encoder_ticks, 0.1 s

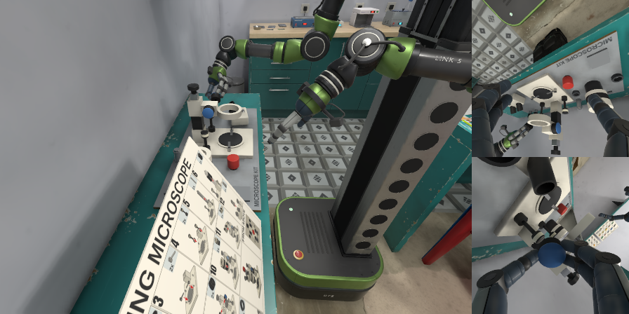R joints 14 6 85 42 -74 -141, 531 -136 926, -4 92 -39, -73 24 64, 27, tips 0 -22 144, 12 22 146, -12 22 146. L joints -25 -48 141 -37 -60 -84, 295 166 962, 39 -32 -87, 63 77 0, 110, tips 0 64 145, 12 -63 147, -12 -63 147. Torso joints 714. Base. Camera 394 696 1279, 6 -78 -62, -100 -6 -2
2211,2118,3019,2523,1201,443,27,0,-22,144,12,22,146,-12,22,146,1764,1504,3649,1624,1362,1095,110,0,64,145,12,-63,147,-12,-63,147,714,0,0,2048

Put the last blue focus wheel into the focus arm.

2198,2127,2952,2640,1216,468,13,0,-5,137,12,5,141,-12,7,141,1764,1504,3649,1624,1362,1096,110,0,64,145,12,-64,146,-12,-63,147,714,0,0,2048
